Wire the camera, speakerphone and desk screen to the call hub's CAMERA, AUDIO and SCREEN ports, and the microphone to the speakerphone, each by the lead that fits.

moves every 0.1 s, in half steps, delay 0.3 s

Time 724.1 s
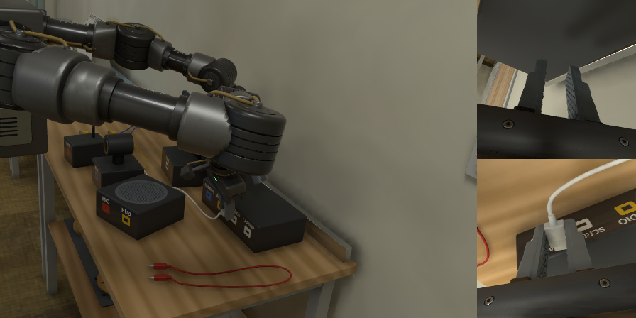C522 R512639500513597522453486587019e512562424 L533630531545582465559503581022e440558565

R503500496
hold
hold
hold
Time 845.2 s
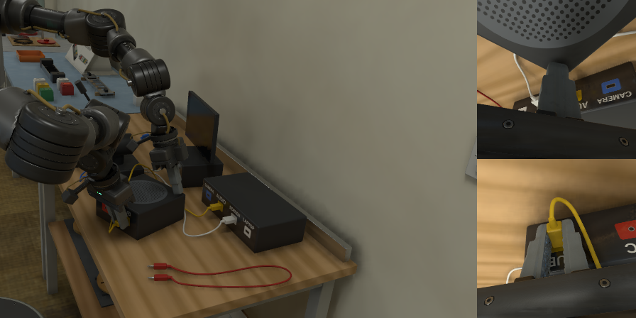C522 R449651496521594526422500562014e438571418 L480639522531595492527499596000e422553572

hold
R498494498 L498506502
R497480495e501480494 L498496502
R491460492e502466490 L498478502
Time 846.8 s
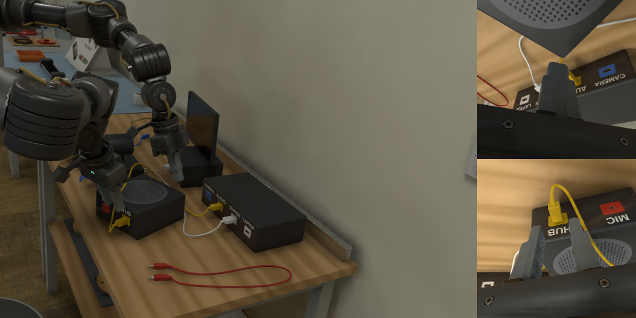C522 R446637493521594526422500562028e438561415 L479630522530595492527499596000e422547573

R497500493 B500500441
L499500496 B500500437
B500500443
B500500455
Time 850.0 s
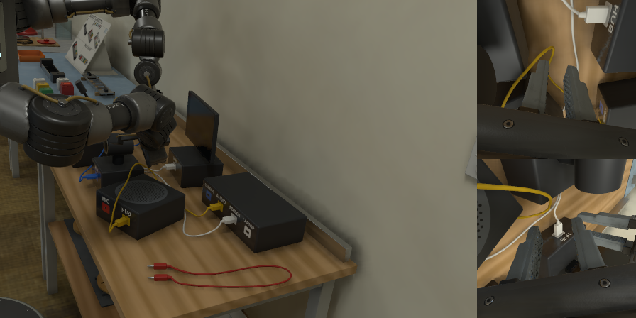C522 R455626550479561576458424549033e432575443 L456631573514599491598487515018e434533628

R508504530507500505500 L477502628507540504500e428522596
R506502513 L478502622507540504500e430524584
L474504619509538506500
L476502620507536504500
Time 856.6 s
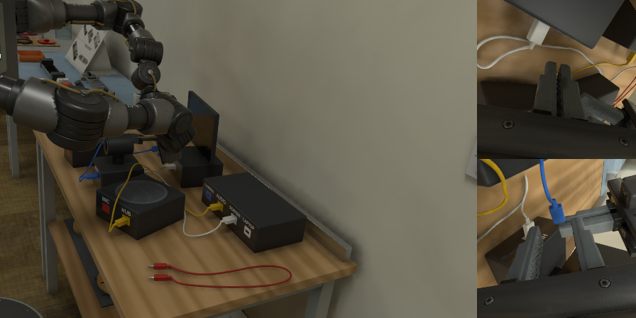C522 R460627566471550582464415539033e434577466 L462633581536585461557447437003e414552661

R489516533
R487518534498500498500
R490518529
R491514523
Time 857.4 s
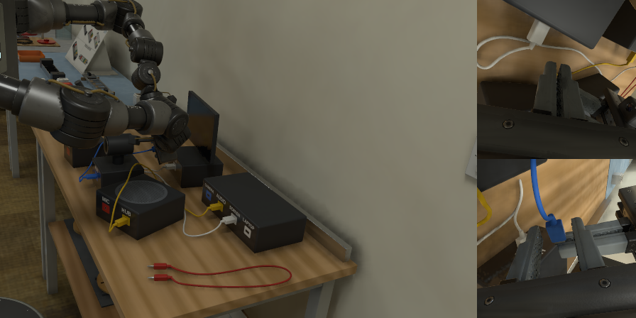C522 R456633577472552581463416541033e432579476 L462633581536585461557447437003e414552661

hold
hold
hold
hold
hold
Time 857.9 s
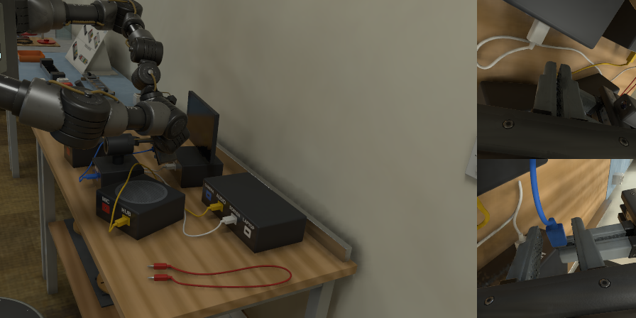C522 R456634578472552581463416541033e432580477 L462633581536585461557447437003e414552661

hold
R500500498500500500467
hold
hold
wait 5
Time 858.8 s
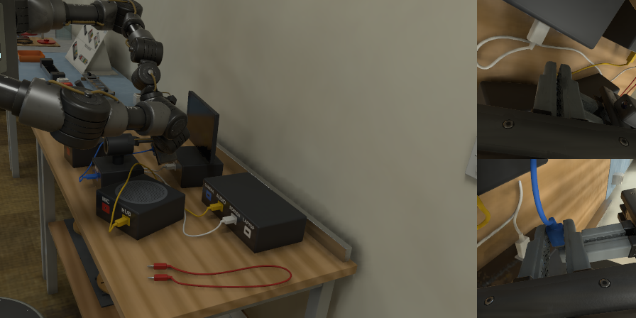C522 R456633577472552581463416541016e432580477 L462633581536585461557447437003e414552661

L500498500500500500519
hold
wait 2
L497490504
L492470511
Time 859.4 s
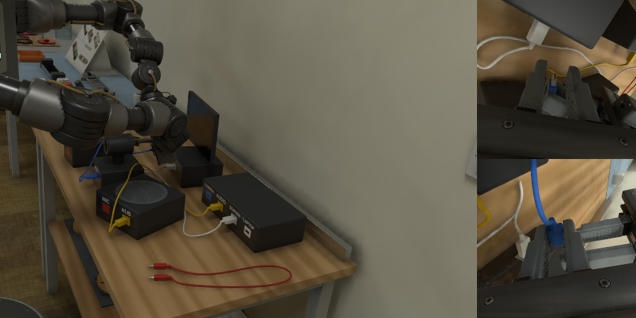C522 R456634577472552581463416541016e432580477 L462633581536585461557447437022e414552661

L489438514502506498500
L489406516505514495500e476442518
R503498495496500497500 L506390509508524489500e484432507
R513498488489502492500 L538390493511532486500e504434489
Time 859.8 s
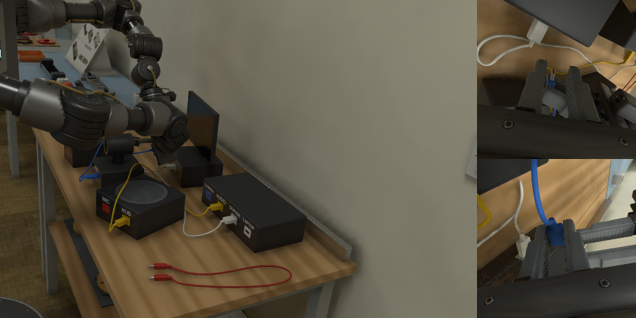C522 R456634577472552581463416541016e432580477 L461629582536585461557447437022e412551662

R527500475479506482500 L563402478513540484500e525442468
R545506458469510473500 L574414466516544483500e536448454
R558504446460512466500 L574424464516546481500e536454450
R561504441452512462500 L576432466514546478500e537458448
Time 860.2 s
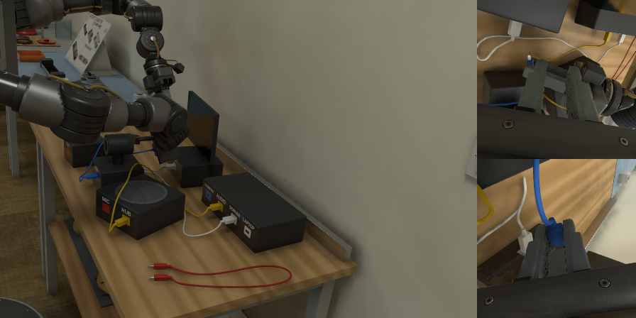C522 R458633576475557578460420545016e432578477 L466606583536584460539447424022e410538664

R563502437449512461500 L583442470515548476500
R563500437449510461500 L592458469517548477500
R563500439450510464500 L602482471517550477500
R558500444455510469500 L606510478515550474500
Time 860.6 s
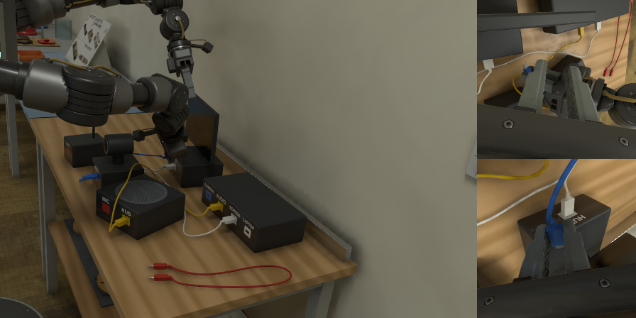C522 R470635564498581558448449569016e435567474 L482591576534584457504454412022e417528654

R545500456464508477500 L602540490515548474500
R531498469474504485500 L592562500515546474500
R516498481484502491500 L580576499513546474500
R506500491 L571590494513546474500
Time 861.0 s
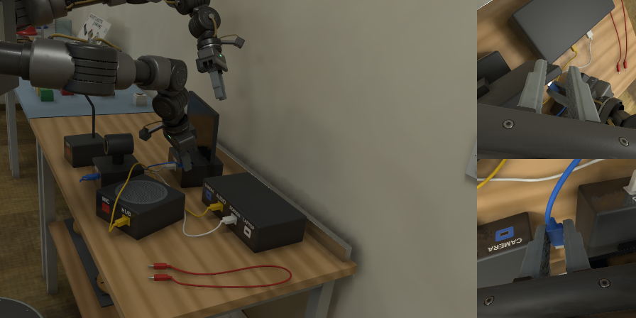C522 R482635552523593528446488583016e435556481 L503589570532583455464467413022e427525638

L558600485513542476500
R500500500498500500500 L541606478513538476500
R500500500 L525606474510534480500
L515600476507526483500
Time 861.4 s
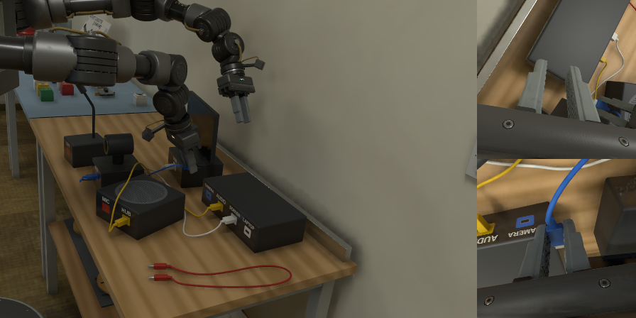C522 R485634549529594518447500585016e434553486 L519606569530583452432484429022e436534623

L510582482506516489500
L504562491503508495500
L501540496
hold
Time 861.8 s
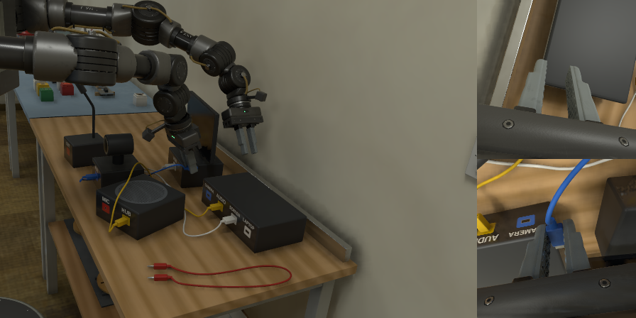C522 R485634549529594517447501585016e434553487 L525626564530582451416498445022e441549611

L500504502
hold
hold
L500498500
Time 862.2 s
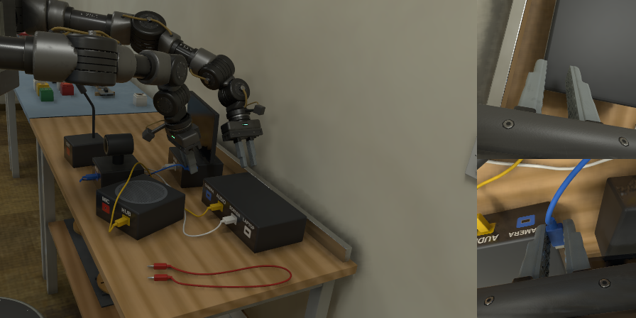C522 R485634549529594518447500585016e434553487 L525633563530582451415500447022e442556607

R500498500e501498496 Le501496504
Re501500496 Le500500508
L498500500
R500500500e501508496 Le499506506
R500500500
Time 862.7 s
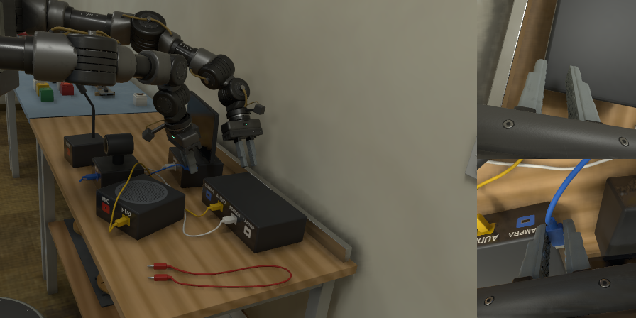C522 R485634549529594518447500585016e434553487 L525633563530582451415500447022e442555607

hold
hold
hold
hold
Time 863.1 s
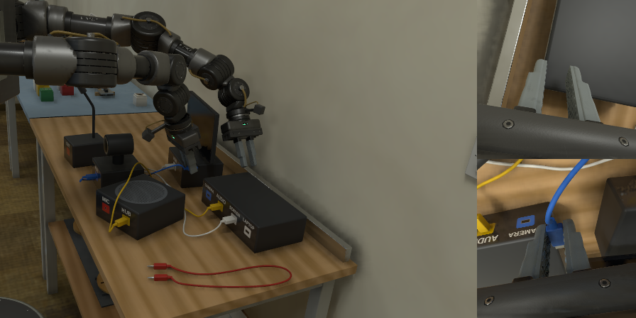C522 R485635549529594518447500585016e434555486 L525633563530582451415500447022e442556609

L500502500500500500478
R502506492 L500508500
R505514485 L500514500
R511524474502502498500 L500514498
R517532465 L500512498
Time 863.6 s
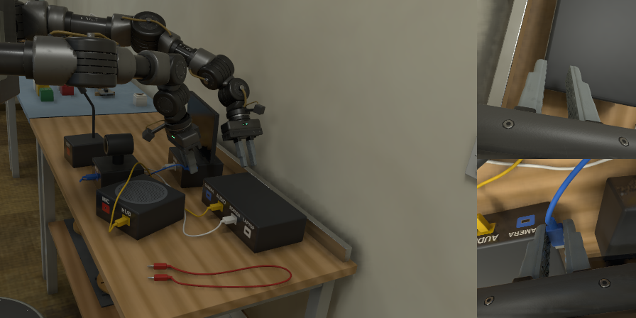C522 R485634549529594518447500585016e434554486 L525633563530582451415500447022e442556609

R518538461 L500510500
R516542462 L500510500
R514540472 L500510502
R511538484 L500510502
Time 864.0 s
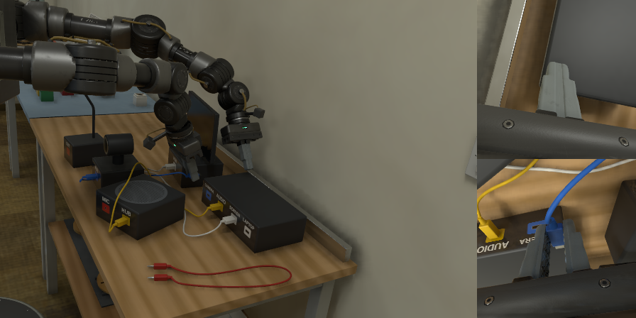C522 R488639544529594518448500585016e435558482 L525636563530582451415500447000e442558608

R507526493 L500508502
R502518500 L498506500
R505508503 L498506500
R509504504 L498508500
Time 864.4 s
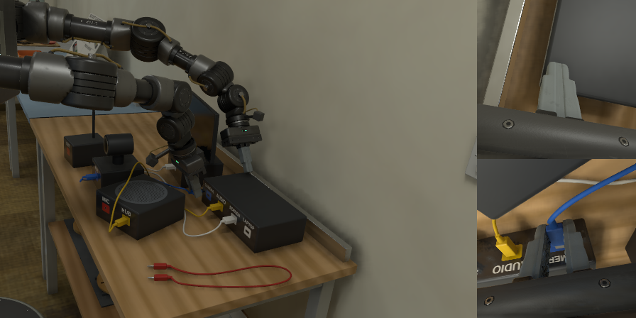C522 R491648538529594518448500585016e436563478 L525638564530582451415500447000e442560607

R511500504
R509500506 L498510500
R507500505
R507502504
